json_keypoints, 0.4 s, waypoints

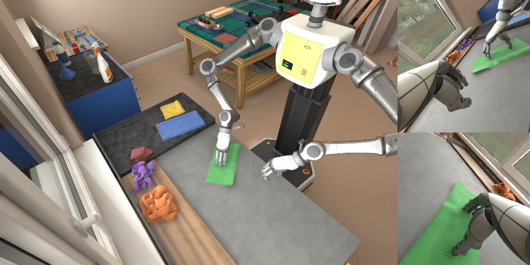R 595 -8 15, 2 1 -100, 82 57 2, 95, tips 10 -4 134, 25 107 135, 7 108 136, -11 107 131. L 552 275 124, 15 -10 -98, -81 56 -18, 30, tips 15 -28 134, 25 -74 135, 7 -74 135, -11 -74 131. Base. Camera 1138 607 1061, -37 -59 -72, -81 59 -7
{"right": {"points": [593.5, -9.4, 135.4, 548.0, -40.7, 14.3, 642.7, 25.3, 16.6], "thumb": [9.6, -4.3, 133.5], "index": [24.8, 106.9, 135.4], "middle": [6.7, 107.7, 135.5], "ring": [-11.1, 107.0, 131.2]}, "left": {"points": [534.6, 287.5, 242.4, 531.9, 289.3, 119.8, 572.7, 261.2, 128.8], "thumb": [14.8, -27.7, 134.4], "index": [24.9, -74.2, 135.4], "middle": [6.8, -74.2, 135.4], "ring": [-11.3, -74.1, 131.3]}, "base": [0.0, 0.0, 0.000]}

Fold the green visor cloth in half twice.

{"right": {"points": [589.3, -8.6, 132.0, 542.3, -37.5, 11.2, 639.0, 22.7, 12.9], "thumb": [9.4, -4.1, 134.2], "index": [24.8, 106.0, 135.4], "middle": [5.9, 104.7, 135.5], "ring": [-11.1, 106.4, 131.1]}, "left": {"points": [534.9, 287.4, 242.2, 532.0, 289.4, 119.6, 573.2, 261.0, 128.7], "thumb": [14.9, -27.7, 134.4], "index": [25.1, -74.3, 136.1], "middle": [6.9, -74.3, 135.3], "ring": [-11.3, -74.6, 131.7]}, "base": [-0.1, 0.0, 0.000]}
